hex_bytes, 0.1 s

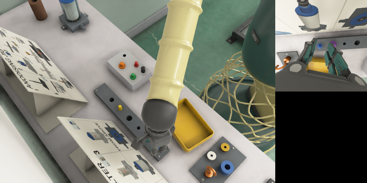R 46 779 261, 1 100 1, -35 0 94, 36. Camera 868, -1 86 51, 100 1 0

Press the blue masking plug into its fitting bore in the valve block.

8107FF81C800800800AE8
